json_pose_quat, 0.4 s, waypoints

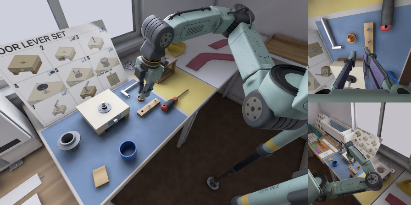R 610 139 99, 18 8 -98, -98 12 -16, 18. Base. Camera 302 421 504, 44 -50 -75, -72 -69 4
{"arm": {"position": [0.610, 0.139, 0.099], "rotation": [0.094, -0.661, 0.744, -0.027], "gripper": 0.018}, "base": [0.000, 0.000, 0.000]}

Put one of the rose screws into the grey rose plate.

{"arm": {"position": [0.587, 0.090, 0.078], "rotation": [0.000, -0.651, 0.759, -0.001]}}
